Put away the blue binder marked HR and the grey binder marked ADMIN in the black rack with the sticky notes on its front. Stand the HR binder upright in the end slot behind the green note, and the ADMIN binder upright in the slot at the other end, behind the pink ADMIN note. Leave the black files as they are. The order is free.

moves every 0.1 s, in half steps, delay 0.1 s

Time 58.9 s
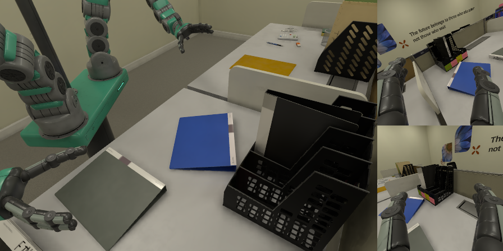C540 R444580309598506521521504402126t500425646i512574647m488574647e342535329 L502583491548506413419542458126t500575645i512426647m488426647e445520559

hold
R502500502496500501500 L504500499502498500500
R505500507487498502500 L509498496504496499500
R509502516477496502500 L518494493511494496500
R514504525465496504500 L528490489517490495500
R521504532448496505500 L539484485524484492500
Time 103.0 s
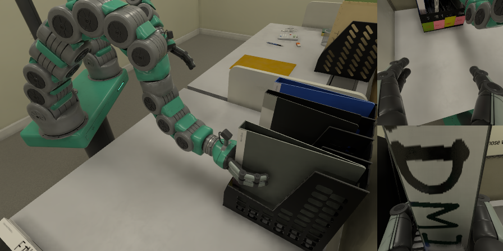C540 R543615338579500438438503421026t500478645i512521646m488522646e470555394 L482598451545572448423503436119t500569646i512432647m488432647e425501520

Rt500483501i500517501m500516501
Rt500484501i500516501m500516501
Rm500511500
Rt500494500
hold
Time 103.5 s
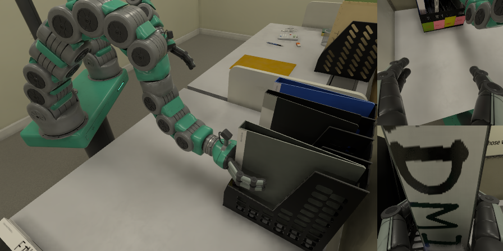C540 R543615338579500438438503421064t500459646i512540647m488540647e470555394 L482598451545572448423503436119t500569646i512432647m488432647e425501520

hold
Rt500496500i500505500m500504500
hold
hold
hold
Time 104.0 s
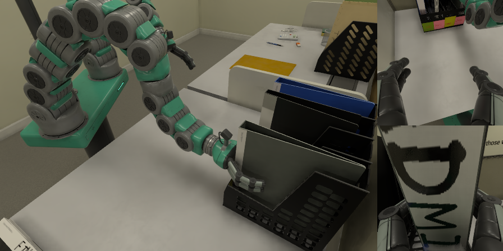C540 R543615338579500438438503421073t500455646i512545647m488544646e470555394 L482598451545572448423503436119t500569646i512432647m488432647e425501520

R498500500
R496500501
R488500508
R476500518
R462500528
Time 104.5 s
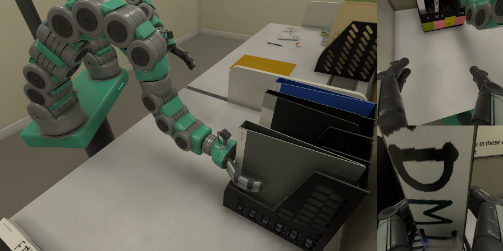C540 R541615340579500438438503421074t500454646i512546647m488545646e469555395 L482598451545572448423503436119t500569646i512432647m488432647e425501520

R451500536
R437502547e476492532
R429500554e473492536
R438504550500500500500e484500556
R462510530500500502500e504514592
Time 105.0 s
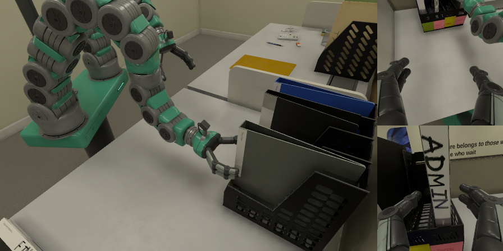C540 R526615351579500439439503421075t500454646i512546647m488545646e463552405 L482598451545572448423503436119t500569646i512432647m488432647e425501520

R479504513e510530622
R488496508e505540627
R491496504e495550617
R493498505500504498500e486560609
R497494506e483554584
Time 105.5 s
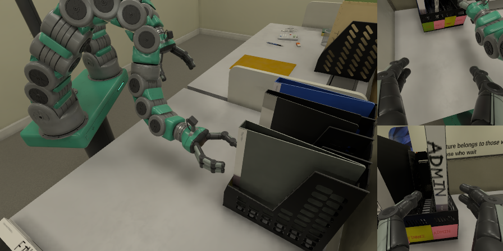C540 R521616354580500439439502420075t500454646i512546647m488545646e463564434 L482598451545572448423503436119t500569646i512432647m488432647e425501519

R501494504500502498500e488530545
hold
R500500500
hold
hold
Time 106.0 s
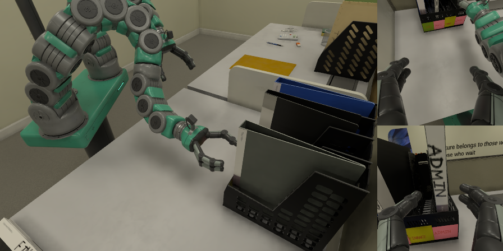C540 R521615355579500438438503421075t500454646i512546647m488545646e461567440 L482598451545572448423503436119t500569646i512432647m488432647e425501520

R502496500504500503500t500498500i500501500m500502500e489500514
R502490500507500507500t500497500i500502500m500503500e480488521
R500482498511502516500t500495500i500505500m500505500e481434491
R502472500516500521500
R500470502520500524500
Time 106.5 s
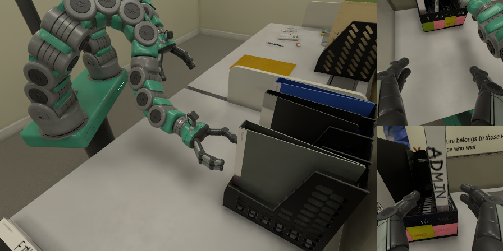C540 R522612355578512439438504422083t500450646i512549647m488549647e457556439 L482598451545572448423502436119t500569646i512432647m488432647e425501520

R498466502522500526500t500496500i500503500m500503500e456408494
R491466504523500531500t500497500m500503500e453392481
R484462507526500535500t500498500m500502500e449368458
R476462518529500540500t500499500i500502500
R469462525531500540500m500501500
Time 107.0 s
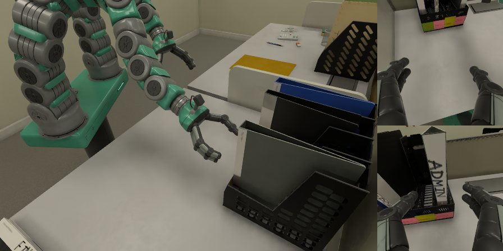C540 R518604357570546445437503422089t500447646i512552647m488552647e444526432 L482598451545572448423502436119t500569646i512432647m488432647e425501520

R462466528533500541500
R467466527530498538500
R472478521523498531500
R483486515516500521500
R492496509510500512500
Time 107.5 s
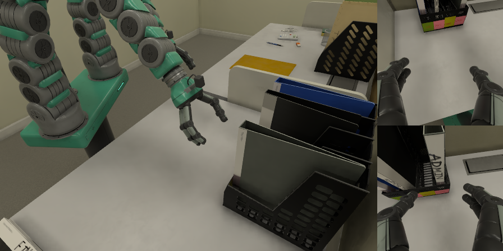C540 R510597364553574459436502423090t500446646i512553647m488553647e433503418 L482598451545572448423503436119t500569646i512432647m488432647e425501520

hold
R502500500
hold
hold
hold
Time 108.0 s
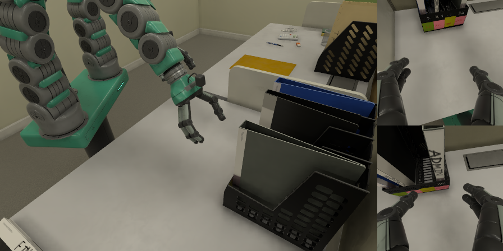C540 R509597364551576460436502423090t500446646i512553647m488553647e433503417 L482598451545572448423503436119t500569646i512432647m488432647e425501520

hold
hold
hold
hold
hold
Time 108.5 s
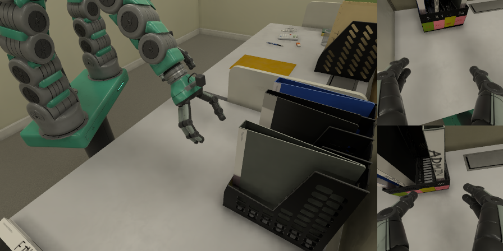C540 R509597364551576460436502423090t500446646i512553647m488553647e433503417 L482598451545572448423503436119t500569646i512432647m488432647e425501520

done
